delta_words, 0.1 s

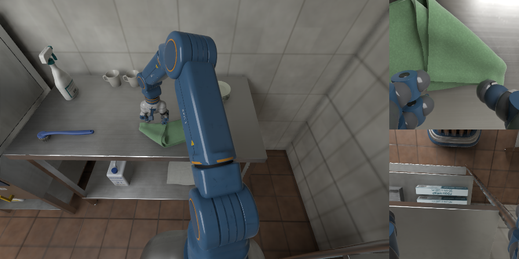R 399 531 -70, 0 100 0, 2 0 100, 115, tips 0 -72 116, 15 70 117, -15 70 117. L -180 638 564, -7 100 0, -99 -7 -8, 44, tips 0 34 116, 15 -33 118, -15 -33 117. Camera 1631, 0 79 62, 100 0 0

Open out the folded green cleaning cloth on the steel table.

R right 0 L right 9 down 13 away 4 cw 2 tipleft 1 close 1t500500500i500500500m500500500
